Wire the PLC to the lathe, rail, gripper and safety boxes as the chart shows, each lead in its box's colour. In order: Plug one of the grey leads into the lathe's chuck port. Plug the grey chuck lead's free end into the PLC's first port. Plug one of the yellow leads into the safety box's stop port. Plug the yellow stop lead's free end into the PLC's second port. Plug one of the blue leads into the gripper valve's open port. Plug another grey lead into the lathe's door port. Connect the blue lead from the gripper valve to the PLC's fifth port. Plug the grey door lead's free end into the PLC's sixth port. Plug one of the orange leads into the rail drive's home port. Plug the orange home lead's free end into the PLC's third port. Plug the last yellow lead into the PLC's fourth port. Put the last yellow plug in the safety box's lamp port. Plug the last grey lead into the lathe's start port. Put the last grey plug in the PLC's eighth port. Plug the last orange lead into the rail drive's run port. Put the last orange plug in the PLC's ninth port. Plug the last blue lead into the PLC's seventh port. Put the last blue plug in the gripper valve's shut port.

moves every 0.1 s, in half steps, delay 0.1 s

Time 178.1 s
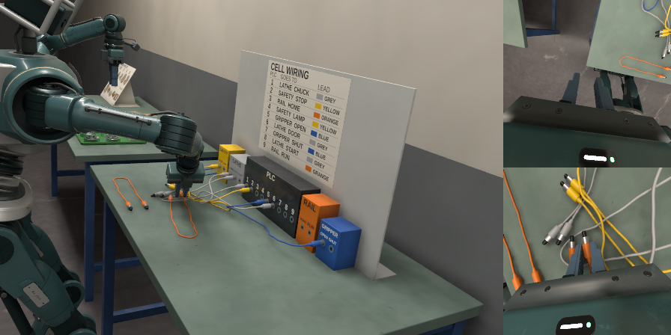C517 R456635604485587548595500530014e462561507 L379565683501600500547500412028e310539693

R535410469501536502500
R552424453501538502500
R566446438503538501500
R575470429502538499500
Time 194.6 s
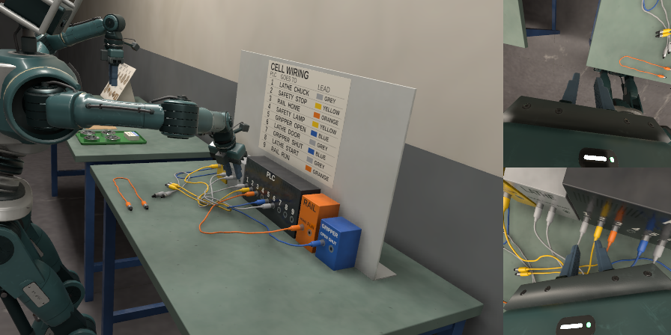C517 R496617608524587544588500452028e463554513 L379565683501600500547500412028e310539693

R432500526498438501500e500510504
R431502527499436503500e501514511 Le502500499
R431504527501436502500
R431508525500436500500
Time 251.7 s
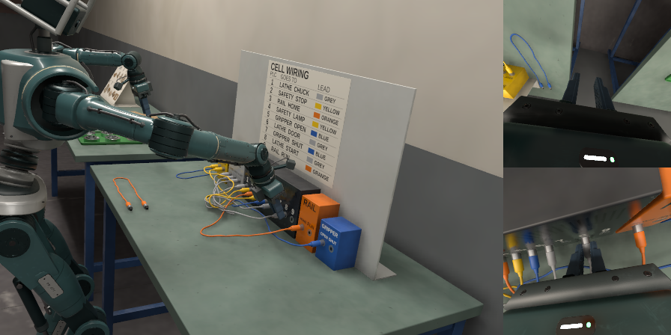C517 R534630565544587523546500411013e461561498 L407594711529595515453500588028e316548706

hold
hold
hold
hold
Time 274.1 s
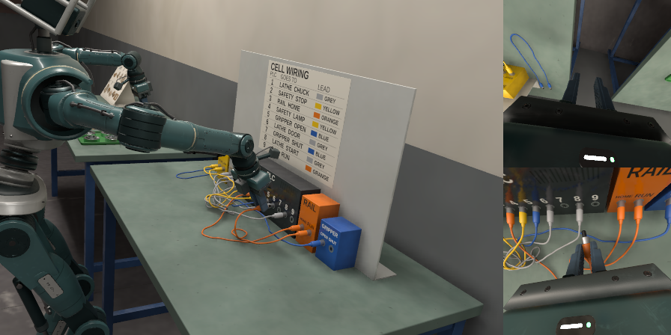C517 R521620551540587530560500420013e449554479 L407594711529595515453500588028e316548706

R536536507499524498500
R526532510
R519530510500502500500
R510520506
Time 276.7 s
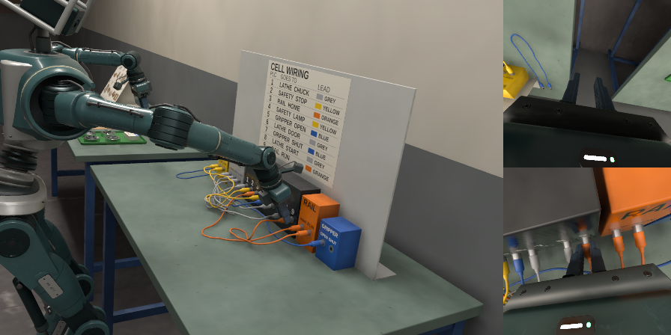C517 R538629557543587522546500411013e461556498 L406594711529595515453500588028e316548706

R497498499
hold
hold
R498498501500500500514
hold
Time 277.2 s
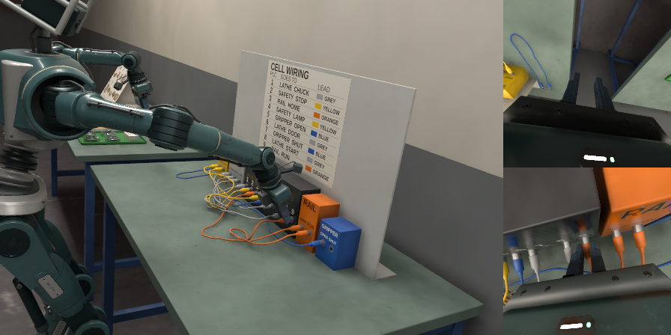C517 R538629557544587523546500411013e461556497 L407594711529595515453500588028e316548706

hold
hold
R495486496500498500500
R485458494500494500500
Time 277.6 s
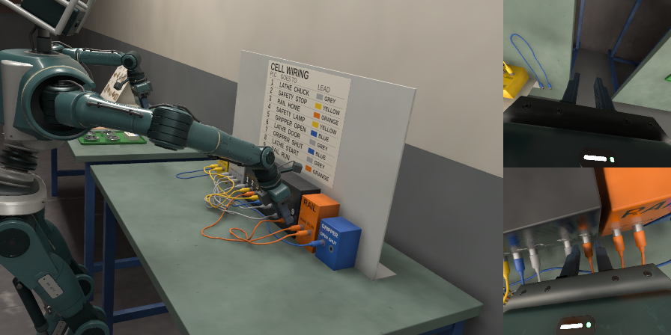C517 R538629557544587523546500411027e461556497 L407594711529595515453500588028e316548706

R469442510500486500500
R450446537500476500500
R437464563500468500500e492480490
R433484576500464500500
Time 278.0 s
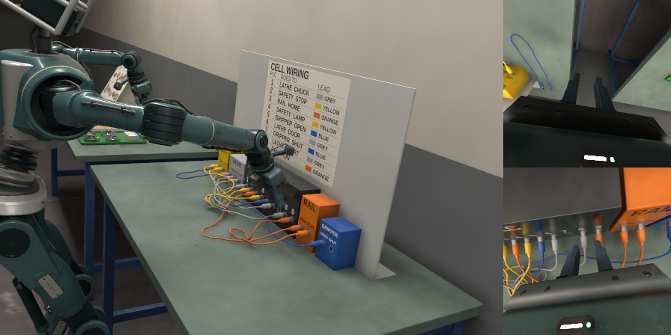C517 R529618562541587529558500418027e458553492 L406594711529595515453500588028e316548706

R431494582500464500500
R431500582501464502500
R432502584501464502500
R432502584500466500500
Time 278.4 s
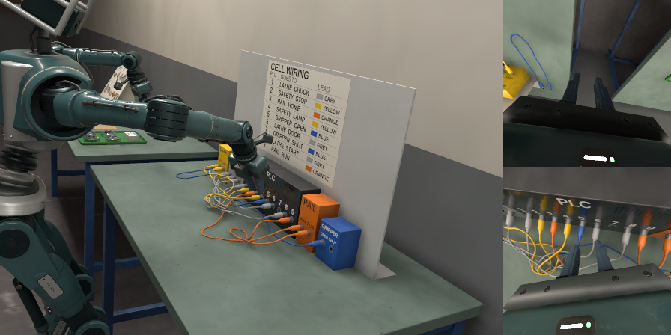C517 R514616580531587539578500437027e459551494 L407594711529595515453500588028e316548706

R432500584500466500500e518492540
R429500583500464500500e518490545
R431500582500464500500
R433500581500466500500
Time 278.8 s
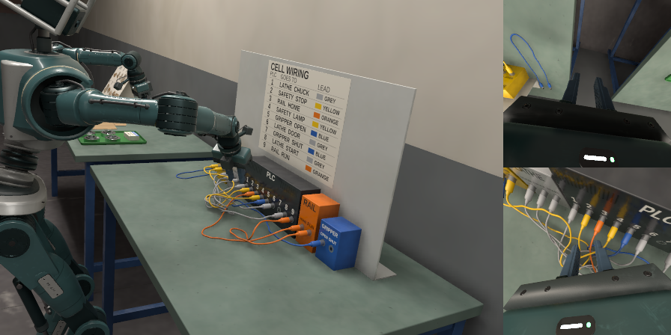C517 R498616599520587546592500460027e463550503 L407594711529595515453500588028e316548706

R432500579500466500500
R430500580500464500500
R431498582500464500500
R430500580501466502500e510500572
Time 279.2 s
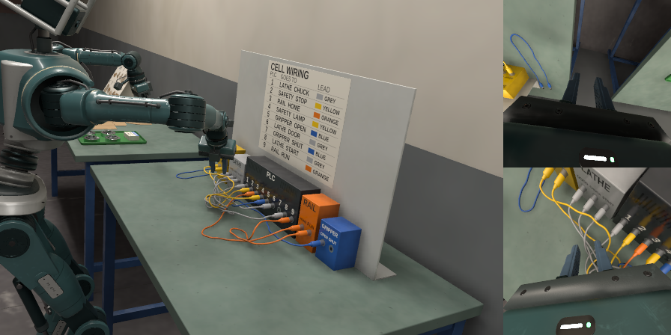C517 R483616617507587549599499486027e467551515 L407594711529595515453500588028e316548706

R430500580501466502500
R432500579500464500500
R430506580500464500500
R431512577500466500500
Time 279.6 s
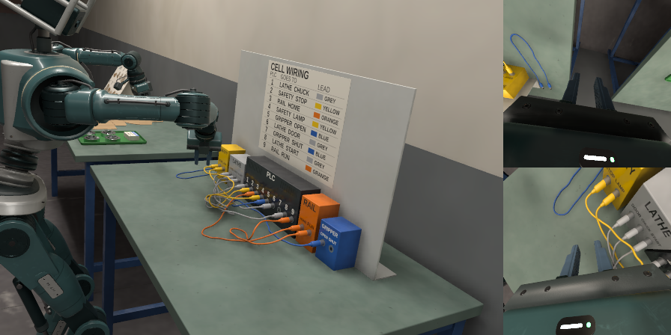C517 R467616634493587549599500514027e468552531 L407594711529595515453500588028e316548706

R434520574500466500500
R438532569500466500500
R449538556500472500500
R462534539503478501500
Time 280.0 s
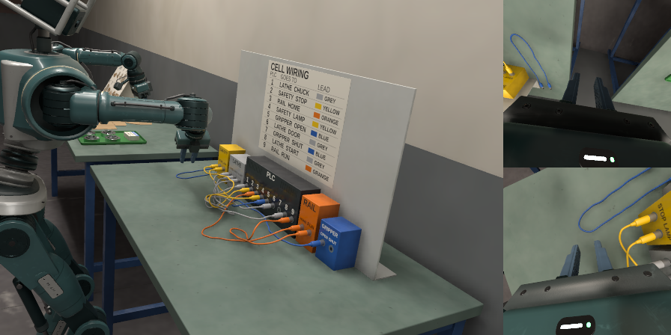C517 R453622650481587545592500539027e466558549 L407594711529595515453500588028e316548706

R478524522502486499500
R491510509
hold
hold
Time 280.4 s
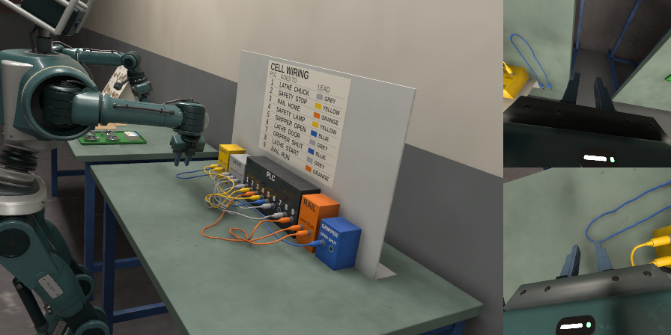C517 R449626655477587544589500546027e464562556 L407594711529595515453500588028e316548706

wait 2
R491508517500500500492
R482518533
R478526538
R480528534
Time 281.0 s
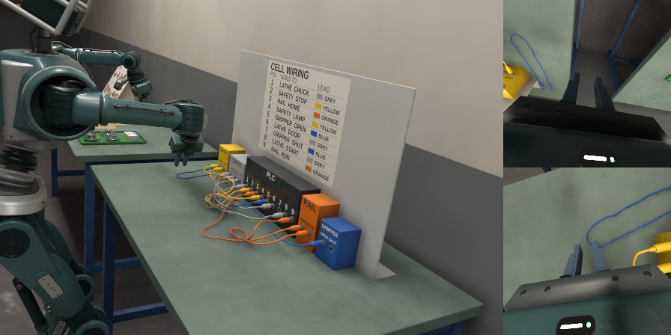C517 R447628658477587544589500546019e462564560 L407594711529595515453500588028e316548706

R488534520
R494540510
R498536505
R501526502
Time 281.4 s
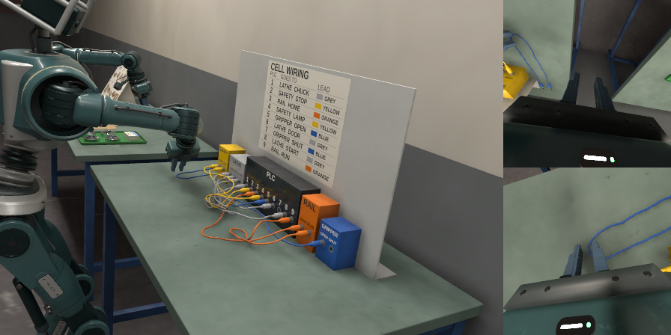C517 R444636663477587544589500546019e459568566 L407594711529595515453500588028e316548706

R500512500
R499504498
hold
hold
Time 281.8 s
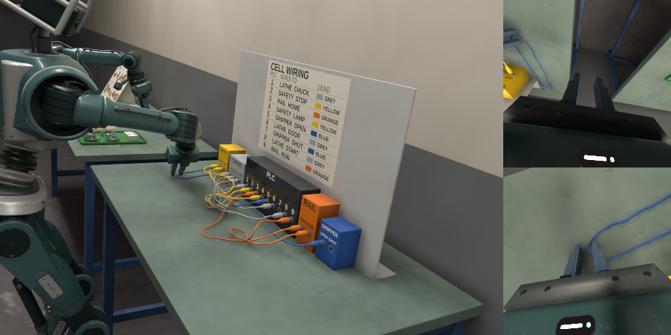C517 R443639663477587544589500546019e458571566 L407594711529595515453500588028e316548706

hold
R500502500
R501506502
R500508500
R500506500
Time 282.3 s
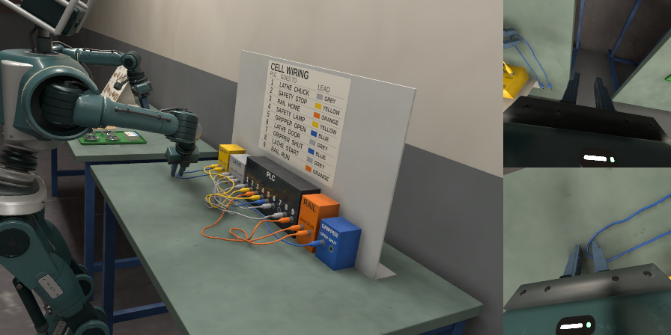C517 R444640663477587544589500546019e458571566 L407594711529595515453500588028e316548706

R500506500
R500500500
hold
hold
hold
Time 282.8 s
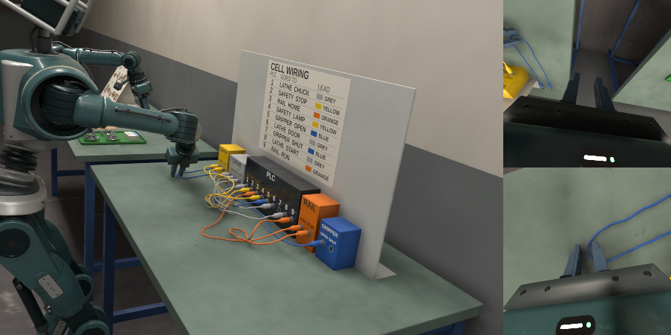C517 R443640663477587544589500546020e458571566 L407594711529595515453500588028e316548706

hold
hold
R500500500500500500480
hold
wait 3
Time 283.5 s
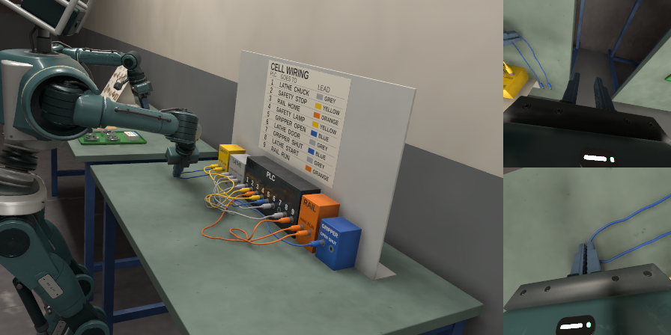C517 R443640663477587544589500546003e458571566 L407594711529595515453500588028e316548706

hold
R484492493
R468484484
R452488479
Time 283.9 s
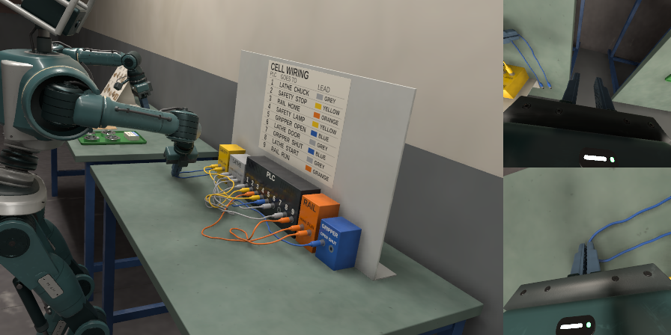C517 R441639662477587545589500546003e459570566 L407594711529595515453500588028e316548706

R439496472
R432498472
R431500470
R430500468
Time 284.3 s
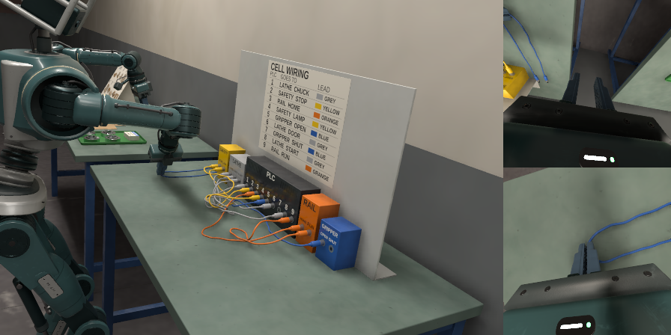C517 R427638656477587545589499546003e461566563 L407594711529595515453500588028e316548706

R430500468498498501500
R431502467498488501500
R434502464500478500500e499494503
R440502454500472500500e503496494
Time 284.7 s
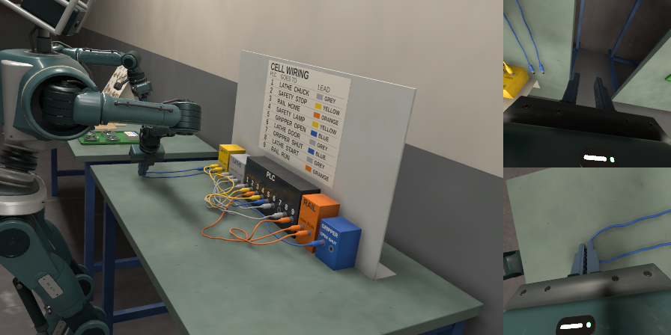C517 R412638649474587543586500552003e461564563 L406594711529595515453500588028e316548706

R445500443498466501500e507498484
R462500432499462503500e512496473
R478500423499462503500
R493500422498464501500
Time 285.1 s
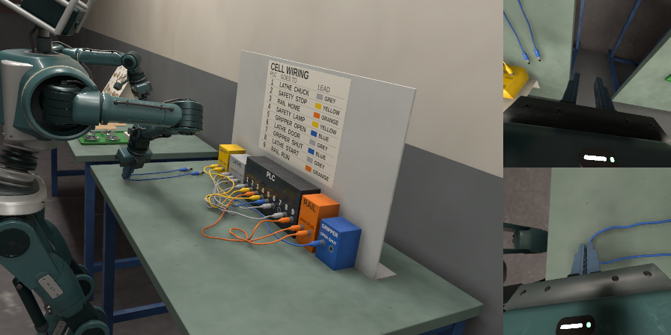C517 R402638635464586535569500572003e462563560 L406594711529595515453500588028e316548706

R502500421498464501500
R508504424498464501500
R513508433498468501500
R515508448500474500500
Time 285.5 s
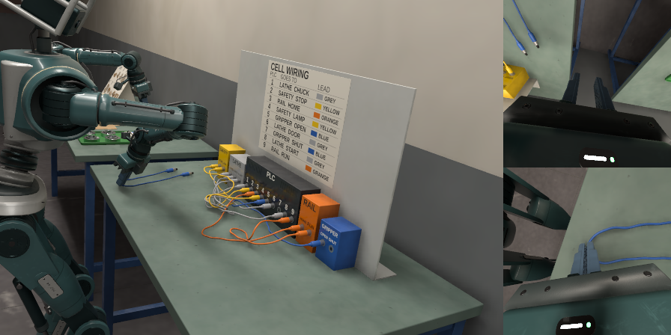C517 R403638618456586524548500588003e466562549 L407594711529595515453500588028e316548706

R510508465500482500500
R505506481498490501500
hold
hold
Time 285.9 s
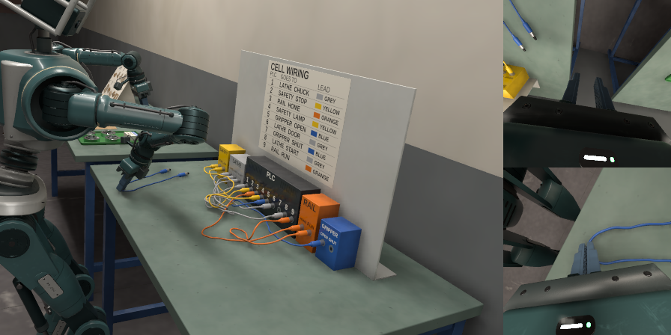C517 R405639612453586518537501593003e467564542 L407594711529595515453500588028e316548706

hold
R500500500499502498525
hold
R500500500500500500500
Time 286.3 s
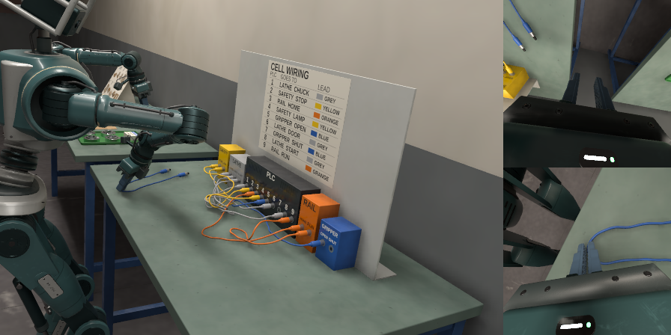C517 R405639612454587518538501593010e467564542 L407594711529595515453500588028e316548706

hold
hold
hold
R497488499500502500500
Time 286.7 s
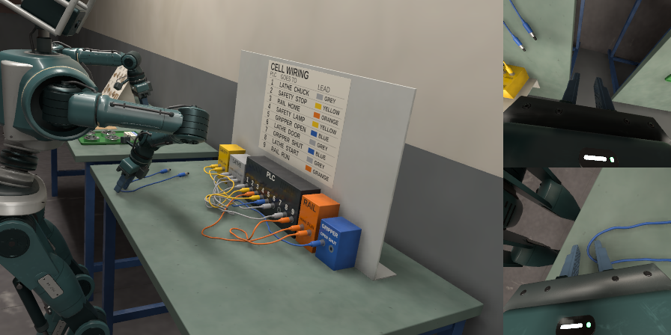C517 R405639612453587518538501593028e467563542 L407594711529595515453500588028e316548706

R491464496500506500500
R492448502502518499500e504456491
R504446516502536499500
R521454534500550500500
